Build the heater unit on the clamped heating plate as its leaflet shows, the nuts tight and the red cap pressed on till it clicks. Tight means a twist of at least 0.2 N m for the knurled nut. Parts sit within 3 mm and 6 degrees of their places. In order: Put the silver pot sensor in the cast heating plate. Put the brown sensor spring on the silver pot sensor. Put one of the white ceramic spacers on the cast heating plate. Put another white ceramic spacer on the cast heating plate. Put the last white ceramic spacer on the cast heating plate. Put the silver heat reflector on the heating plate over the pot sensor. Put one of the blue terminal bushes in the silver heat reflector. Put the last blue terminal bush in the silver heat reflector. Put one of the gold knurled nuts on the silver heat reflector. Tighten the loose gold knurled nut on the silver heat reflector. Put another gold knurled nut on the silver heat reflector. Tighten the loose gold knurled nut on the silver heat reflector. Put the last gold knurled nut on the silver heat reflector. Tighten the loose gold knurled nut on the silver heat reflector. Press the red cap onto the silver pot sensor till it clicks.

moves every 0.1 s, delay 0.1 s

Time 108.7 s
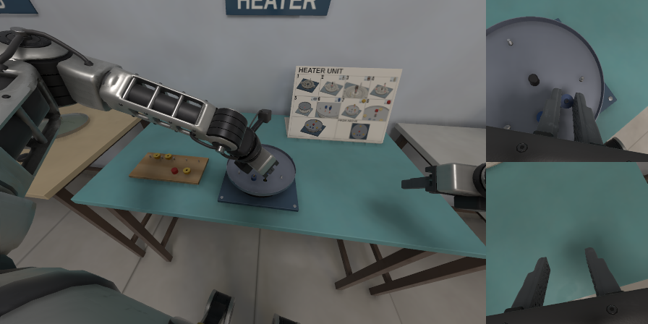C544 R602577309512582556598500478046e629540215 L518586332546582535561500421016e425519318 E517544

L499502500
L499504500
L500506500
L500507500
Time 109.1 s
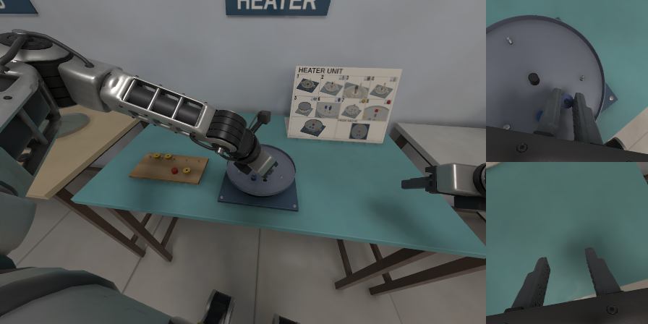C544 R602577309512582556598500478046e629540215 L518587332546582535561500421016e425519318 E517544

L500509500
L500510500
L500511500
L500512500
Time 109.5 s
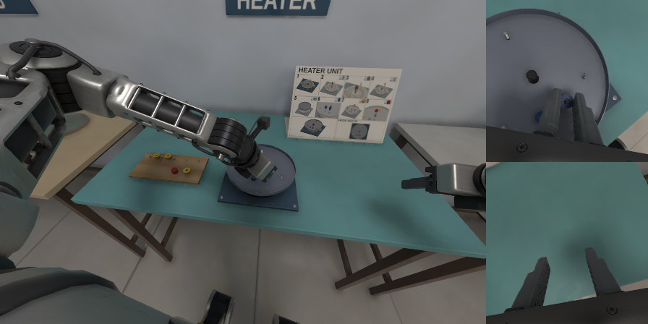C544 R602577309513582556598500478046e629540215 L518591332546582535561500421016e425522319 E517544

L500511500
L500509500
L500506500
L500504500e502499501
